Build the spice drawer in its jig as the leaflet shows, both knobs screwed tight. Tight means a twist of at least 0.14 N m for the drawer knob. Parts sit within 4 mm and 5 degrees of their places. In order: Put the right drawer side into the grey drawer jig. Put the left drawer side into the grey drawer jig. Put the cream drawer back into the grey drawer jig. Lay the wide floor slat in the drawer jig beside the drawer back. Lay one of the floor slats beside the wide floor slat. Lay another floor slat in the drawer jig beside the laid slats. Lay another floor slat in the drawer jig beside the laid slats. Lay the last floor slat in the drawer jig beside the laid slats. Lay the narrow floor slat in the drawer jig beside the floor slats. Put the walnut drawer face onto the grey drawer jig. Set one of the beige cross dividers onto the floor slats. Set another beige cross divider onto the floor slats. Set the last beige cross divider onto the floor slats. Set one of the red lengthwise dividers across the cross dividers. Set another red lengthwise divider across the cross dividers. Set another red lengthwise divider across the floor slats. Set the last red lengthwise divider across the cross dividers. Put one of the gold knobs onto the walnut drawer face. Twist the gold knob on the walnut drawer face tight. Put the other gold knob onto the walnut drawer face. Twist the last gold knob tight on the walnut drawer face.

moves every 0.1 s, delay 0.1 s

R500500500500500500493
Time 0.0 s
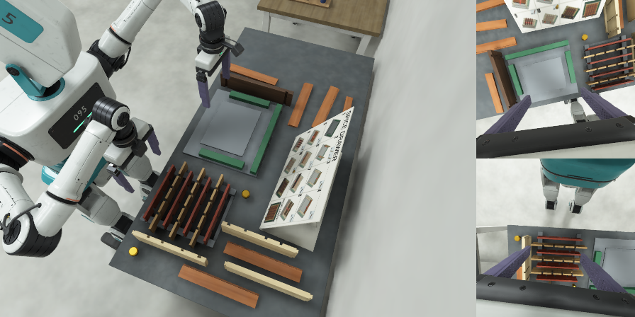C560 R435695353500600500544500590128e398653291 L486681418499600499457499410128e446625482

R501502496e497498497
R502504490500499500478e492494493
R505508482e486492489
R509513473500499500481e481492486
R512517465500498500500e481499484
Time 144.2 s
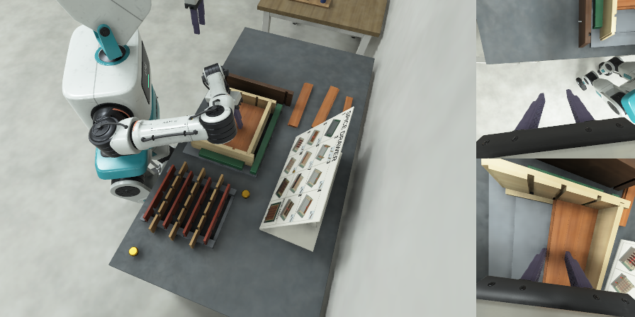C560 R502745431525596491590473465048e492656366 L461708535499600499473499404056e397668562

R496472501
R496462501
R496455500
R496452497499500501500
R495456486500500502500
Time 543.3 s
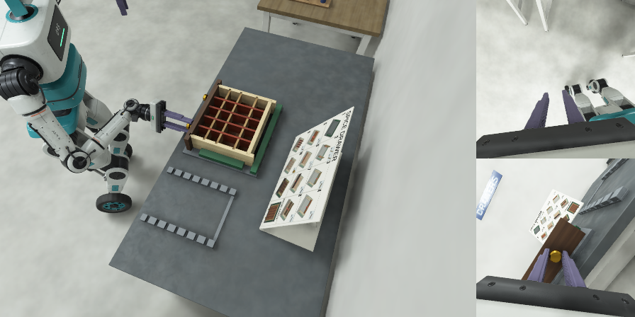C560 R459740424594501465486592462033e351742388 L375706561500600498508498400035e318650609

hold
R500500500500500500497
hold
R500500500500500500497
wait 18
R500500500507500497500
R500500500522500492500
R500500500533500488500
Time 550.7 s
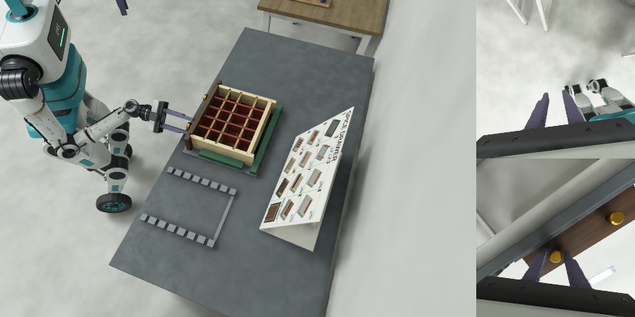C560 R460739426594500466526436572045e333750408 L375706561500600498508498400035e318650609

R500501500472500511500
R500500500472500511500
R500500500471500511500
R500500500471500511500
R501500500472500511500
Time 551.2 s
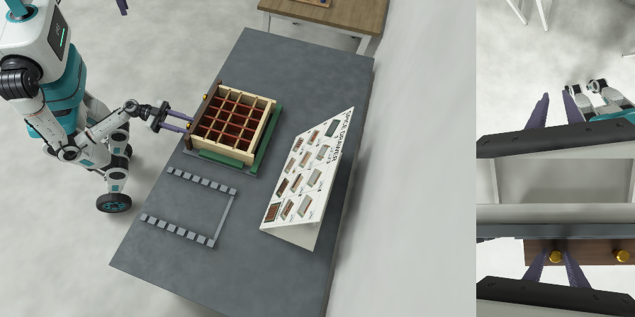C560 R460740426594500466534489593045e335749405 L375706561500600498508498400035e318650609

R501500500472500511500
R500501500471500511500
R500501500471500511500
R500500499472500511500
R500500500472500511500
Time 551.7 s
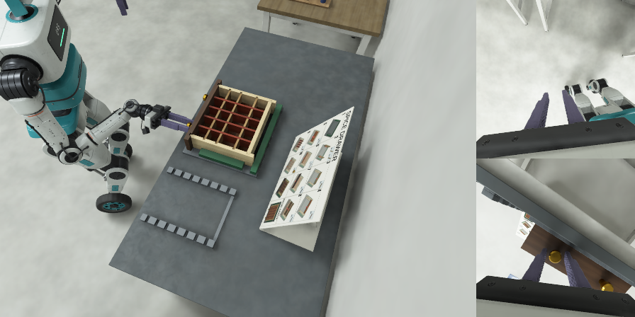C560 R460740426594500466530546584045e338748401 L375706561500600498508498400035e318650609

R500500500471500511500
R500500500471500511500
R500500500472500511500
R500499500472500510500
R500499500471500510500
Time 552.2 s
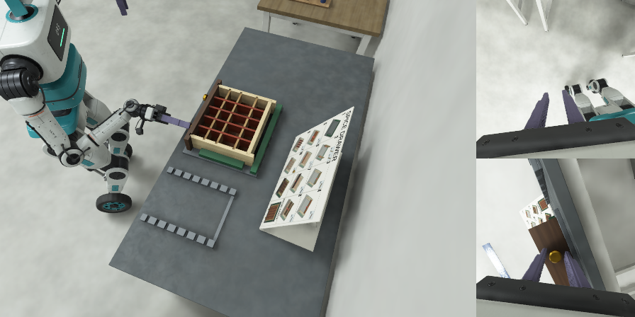C560 R459740425594501466516587546045e341747398 L375706561500600498508498400035e318650609

R500500500471500511500
R500500500472500511500
R500500500472500511500
R500500500471500511500
R500500500471500511500
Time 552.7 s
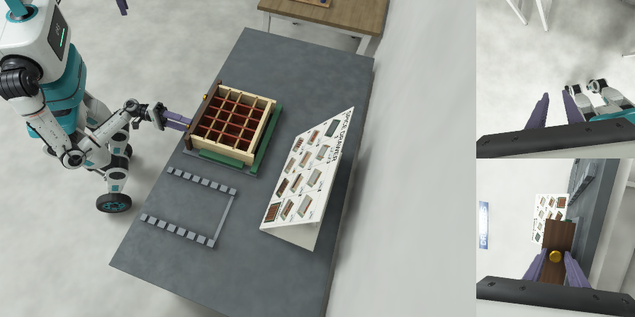C560 R459740424594501465495599488045e345746394 L375706561500600498508498400035e318650609

R500500500477500509500
R500501499489500504500
R500500500497500501500
hold
R500500501
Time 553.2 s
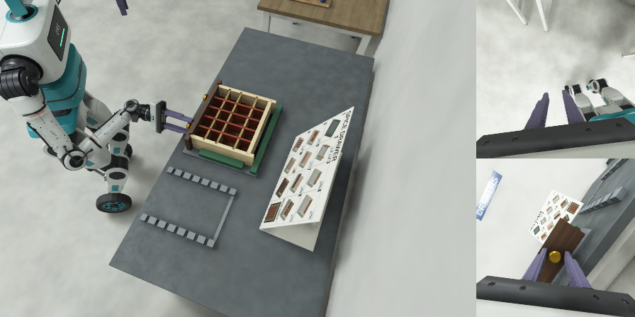C560 R459740424594501465485591462045e346745393 L375706561500600498508498400035e318650609

hold
hold
hold
R500500500500500500497
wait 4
R500500500500500500497
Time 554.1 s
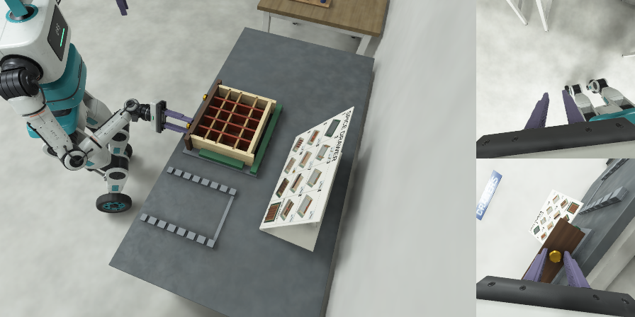C560 R459740424594501465485591462042e346745393 L375706561500600498508498400035e318650609

hold
R500500500500500500497
hold
R500500500500500500497
hold
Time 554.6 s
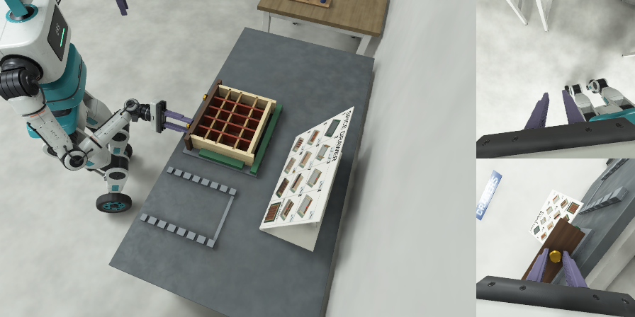C560 R459740424594501465485591462033e346745393 L375706561500600498508498400035e318650609

R500500500500500500497
hold
R500500500500500500497
hold
R500500500500500500497
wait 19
R500500500507500497500
R500500500522500492500
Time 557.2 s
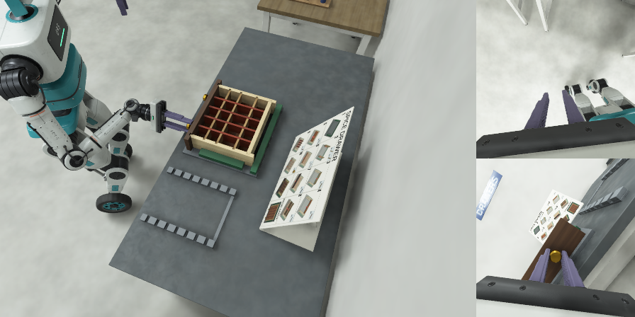C560 R459740424594501465485591462029e346745393 L375706561500600498508498400035e318650609

R500500500533500488500
R500500500537500486500
R500500500537500486500
R500500500537500486500
R500500500537501486500
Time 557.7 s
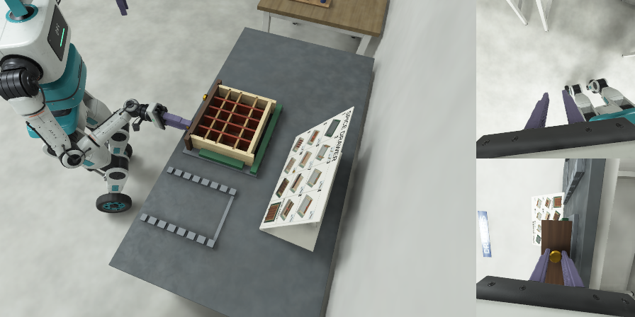C560 R459740425594501466506598518029e342747397 L375706561500600498508498400035e318650609

R500500500537501486500
R500500500537500486500
R500500500537500486500
R500500500537500486500
R500500500537500486500
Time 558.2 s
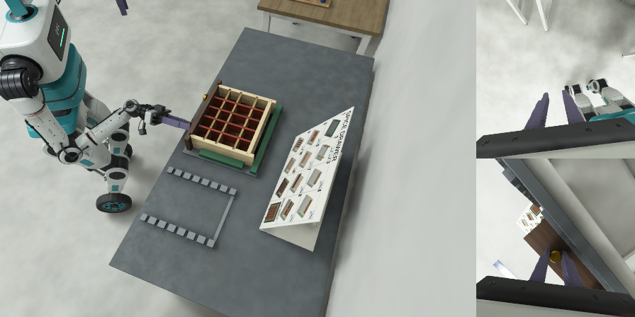C560 R460740426594500466528559576029e337749403 L375706561500600498508498400035e318650609

R500500500537500486500
R500500500537500486500
R500500500537500486500
R500500500537500486500
R500500500537500486500
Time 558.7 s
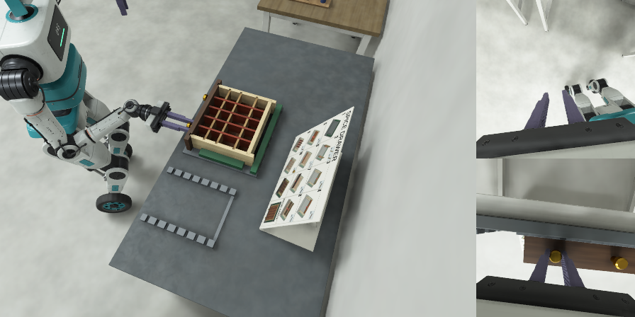C560 R460740426594500466534488593029e333750408 L375706561500600498508498400035e318650609

R500500500537500486500
R500500500537501486500
R500500500537501486500
R500500500537500486500
R500500500530500489500
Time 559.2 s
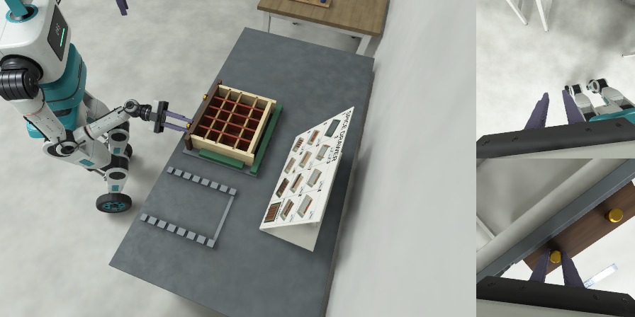C560 R460739426594499465522424561029e330750414 L375706561500600498508498400035e318650609

R500500500515500495500
R500500500504500499500
hold
R500500500500500500500
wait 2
R500500500500500500516
hold
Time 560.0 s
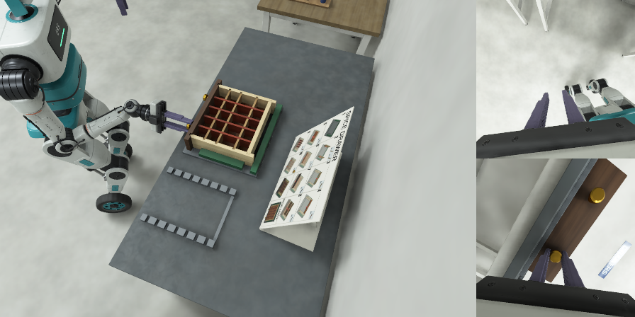C560 R460739426594499465513408538029e329750416 L375706561500600498508498400035e318650609

hold
hold
hold
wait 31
Re504500492
Re512499478
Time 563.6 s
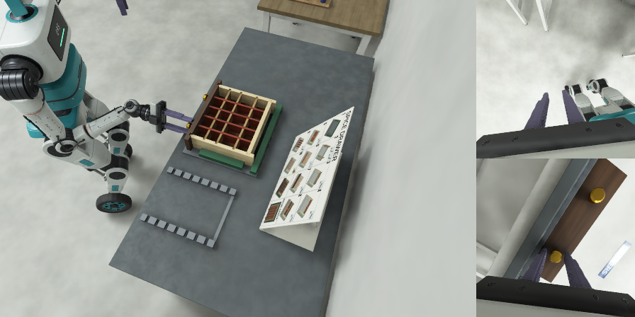C560 R460739426594499465513408538045e329750416 L375706561500600498508498400035e318650609

Re518497468
Re521495467
Re523493468
Re524491470
Re524489473
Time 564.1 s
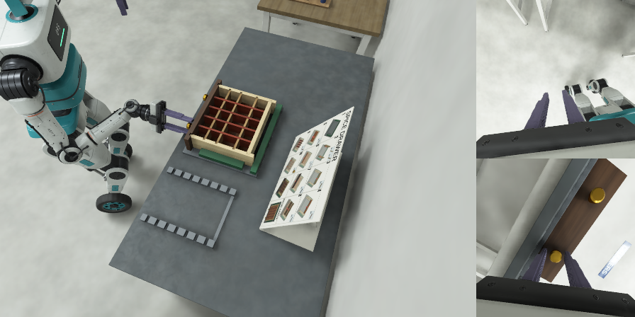C560 R460739426594499465513408538045e338748401 L375706561500600498508498400035e318650609

Re519491481
hold
hold
hold
R500500500496500501500
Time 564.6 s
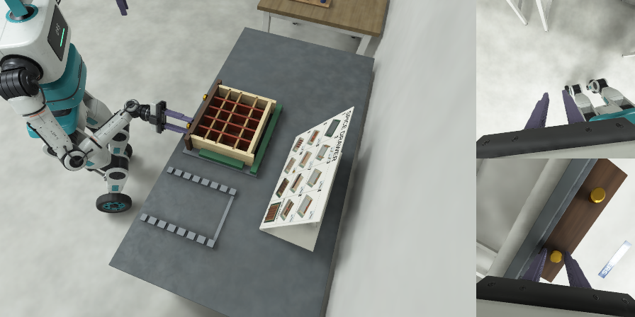C560 R460739426594499465513408538045e346745393 L375706561500600498508498400035e318650609

R500500500486500506500
R500500500476500510500
R500500501472500511500
R500500500471500511500
R500500500471500511500
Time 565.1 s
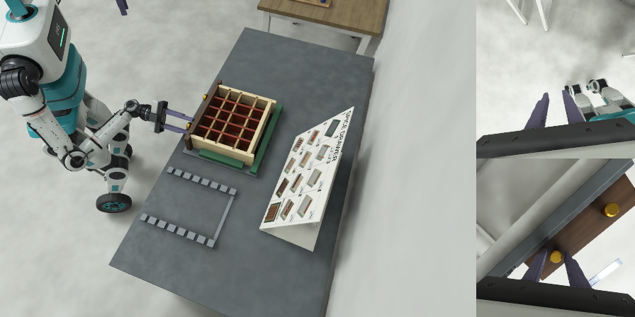C560 R460739426594500465523426563045e347744391 L375706561500600498508498400035e318650609

R500500500472500511500
R501500500472500511500
R501500500471500511500
R500500500471500511500
R499500500472500511500
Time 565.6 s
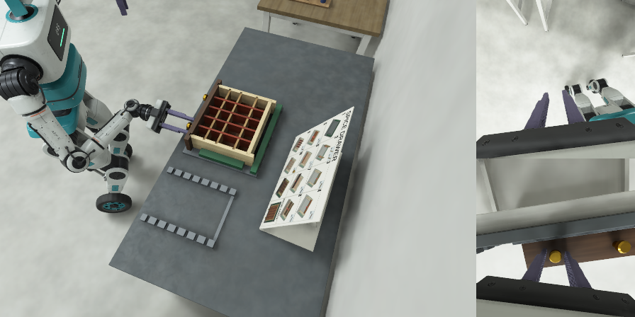C560 R460740426594500466533476591045e351742389 L375706561500600498508498400035e318650609

R500499500472500511500
R500500500472500511500
R500500500471500511500
R500500500471500511500
R500500500472500511500
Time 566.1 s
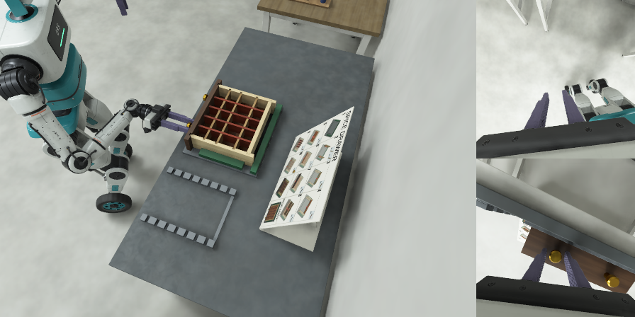C560 R460740426594500466532533589045e354740386 L375706561500600498508498400035e318650609

R500500500472500511500
R500500500471500511500
R501500499471500511500
R500501500472500511500
R500500500472500511500
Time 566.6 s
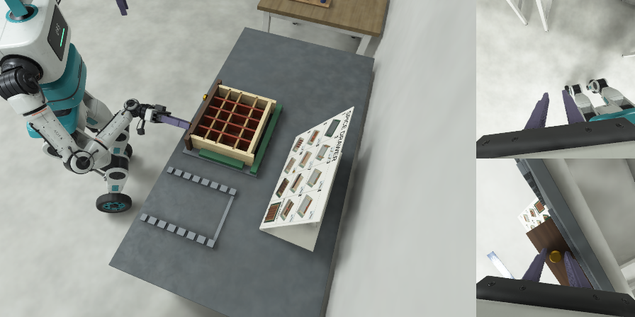C560 R460740425594501466519583553045e358737384 L375706561500600498508498400035e318650609

R500500500472500511500
R500500500471500510500
R500500500471500511500
R500500499472500511500
R500500500472500511500
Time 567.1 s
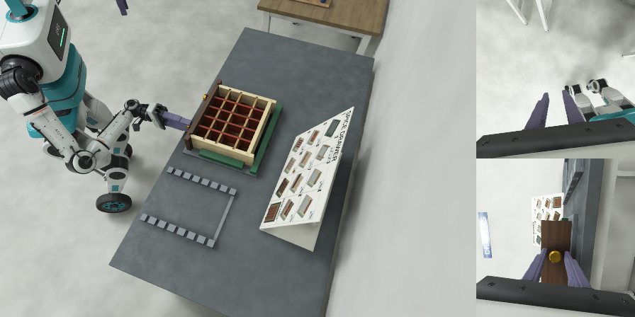C560 R459740424594501465500600501045e362735382 L375706561500600498508498400035e318650609

R500500500471500511500
R500500500475500510500
R500500500486500505500
hold
R500500500500500500500
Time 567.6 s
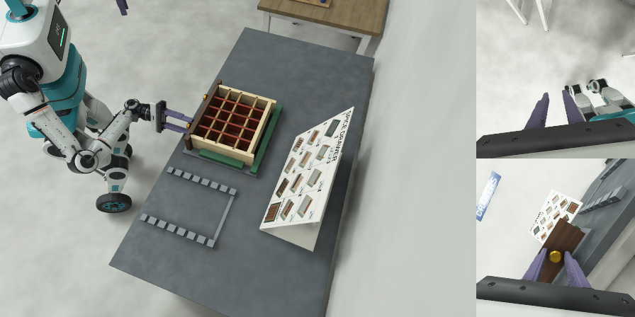C560 R459740424594501465485592463045e364733381 L375706561500600498508498400035e318650609

hold
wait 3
R500500500500500500497
hold
hold
hold
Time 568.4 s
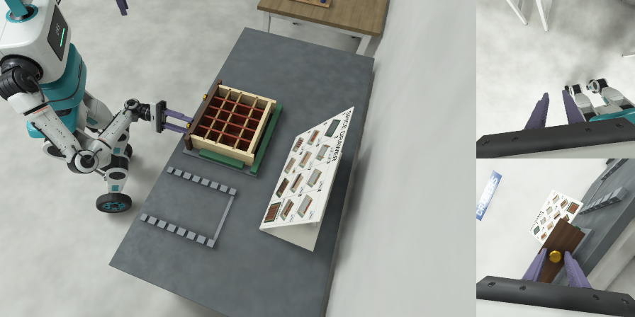C560 R459740424594501465485592463042e364733381 L375706561500600498508498400035e318650609

R500500500500500500497
hold
R500500500500500500497
hold
R500500500500500500497
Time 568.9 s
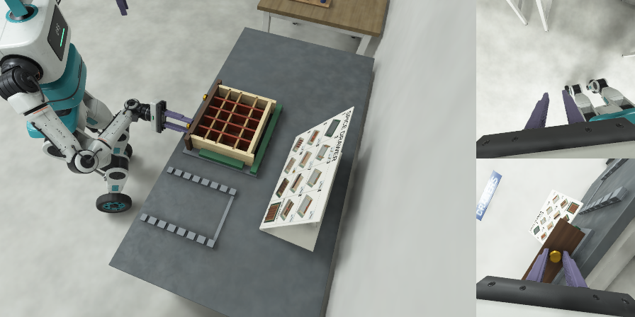C560 R459740424594501465485592463036e364733381 L375706561500600498508498400035e318650609

hold
R500500500500500500497
hold
R500500500500500500497
hold
R500500500500500500497
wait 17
R500500500505500498500
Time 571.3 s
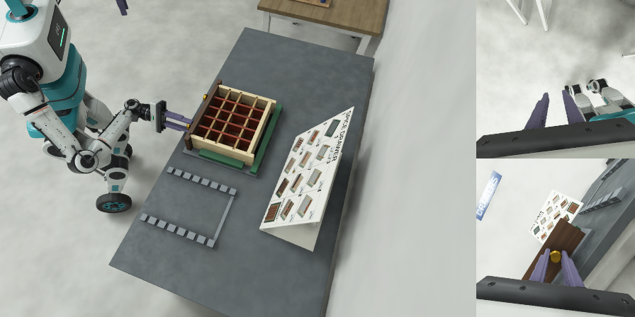C560 R459740424594501465485592463029e364733381 L375706561500600498508498400035e318650609

R500500500519500493500
R500500500531500488500
R500500500536500486500
R500500500537500486500
R500500500537500486500
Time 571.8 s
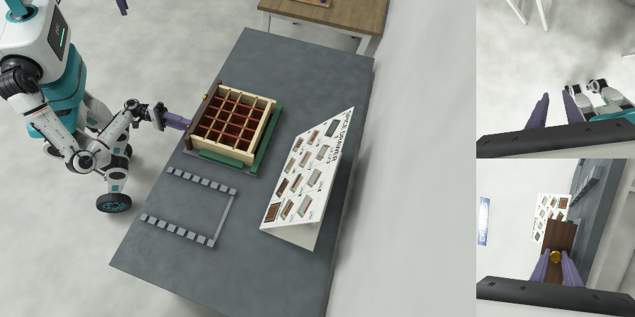C560 R459740424594500465500600501029e360736383 L375706561500600498508498400035e318650609

R500500500537500486500
R500500499537500486500
R500500500494500502500
hold
R500500500490500504500
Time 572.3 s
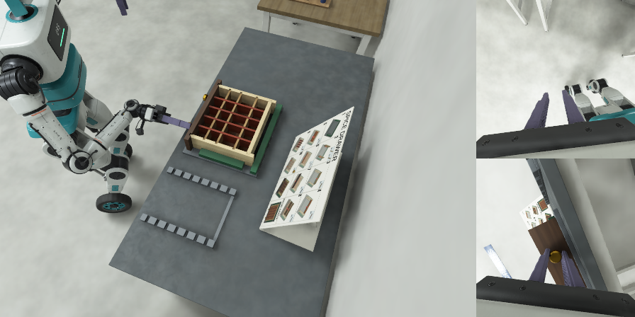C560 R459740425594500466516588544030e356739385 L375706561500600498508498400035e318650609

hold
hold
R500500500500500500516
hold
hold
hold
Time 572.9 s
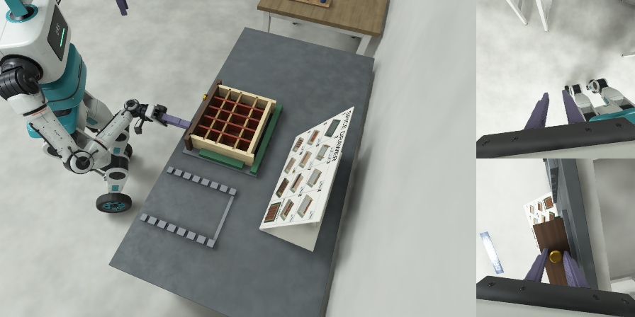C560 R459740425594500466513592537045e357738385 L375706561500600498508498400035e318650609

hold
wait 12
R500500500494500502500
R500500500482500507500
R500500500474500510500
R500500500471500511500
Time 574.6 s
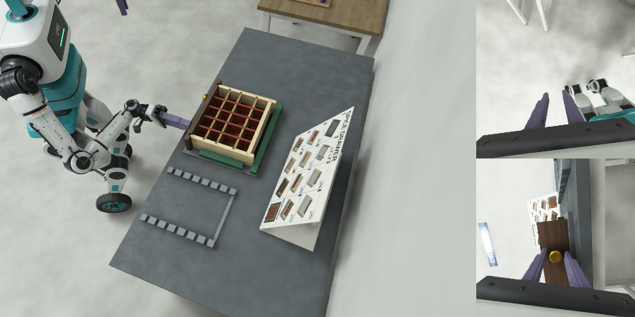C560 R459740425594500466507598520045e357738384 L375706561500600498508498400035e318650609

R500500500471500511500
R500500500472500511500
R500500500472500511500
R500500499471500511500
R500500500471500511500
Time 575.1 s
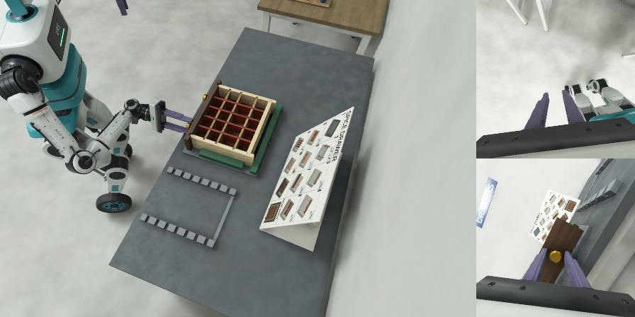C560 R459740424594501466487593466045e361735382 L375706561500600498508498400035e318650609

R500500500478500508500
R500501500490500504500
hold
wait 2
R500499500500500500500
hold
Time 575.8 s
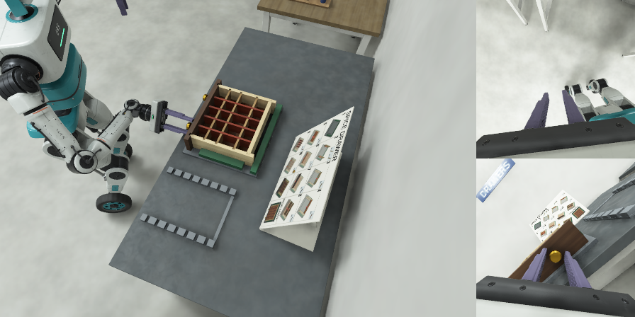C560 R459739424594501465479580444045e363734381 L375706561500600498508498400035e318650609

hold
hold
R500500500500500500497
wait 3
R500501500500500500497
hold
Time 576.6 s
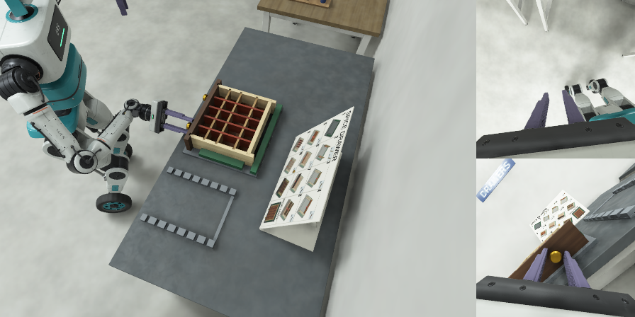C560 R459739424594501465479580444042e363734381 L375706561500600498508498400035e318650609

R500500501500500500497
hold
R500500500500500500497
hold
R500500500500500500497
